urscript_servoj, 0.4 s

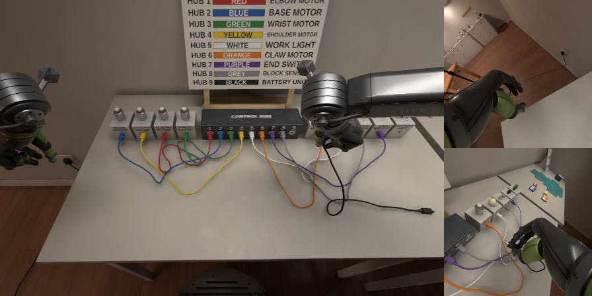R joints 109 45 -115 122 -109 104 -22, 436 -259 145, 17 2 -98, 17 -98 1, 5, tips 14 35 124, 25 56 125, 3 54 125, -10 43 56, -22 41 51. L joints 114 73 -119 121 -115 107 -45, 384 427 144, 4 0 -100, 0 -100 0, 23, tips 15 -28 124, 24 -66 125, 6 -66 125, -10 -40 66, -21 -39 60. Torso joints 389. Base. Head 0 52. Camera 97 1 551, 62 0 -79, 0 -100 0
servoj([1.8961, 0.7770, -2.0045, 2.1257, -1.8971, 1.8095, -0.3907]) # right
rq_move(241) # right
set_thumb([0.014, 0.035, 0.124]) # right
set_index([0.025, 0.056, 0.125]) # right
set_middle([0.003, 0.054, 0.125]) # right
set_ring([-0.010, 0.043, 0.056]) # right
set_little([-0.022, 0.041, 0.051]) # right
servoj([1.9924, 1.2699, -2.0827, 2.1125, -1.9985, 1.8601, -0.7874]) # left
rq_move(194) # left
set_thumb([0.015, -0.028, 0.124]) # left
set_index([0.024, -0.066, 0.125]) # left
set_middle([0.006, -0.066, 0.125]) # left
set_ring([-0.010, -0.040, 0.066]) # left
set_little([-0.021, -0.039, 0.060]) # left
set_torso([0.389])
set_base([0.000, 0.000, 0.0000])
set_head([-0.0004, 0.9059])

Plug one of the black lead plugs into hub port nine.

servoj([1.7666, 0.6687, -2.0275, 2.0389, -1.9242, 1.7760, -0.2983]) # right
rq_move(255) # right
set_thumb([0.018, 0.063, 0.112]) # right
set_index([0.021, 0.042, 0.119]) # right
set_middle([0.005, 0.042, 0.118]) # right
set_ring([-0.011, 0.043, 0.056]) # right
set_little([-0.021, 0.041, 0.052]) # right
servoj([1.9929, 1.2710, -2.0826, 2.1136, -1.9983, 1.8601, -0.7876]) # left
set_base([0.000, 0.000, -0.0001])
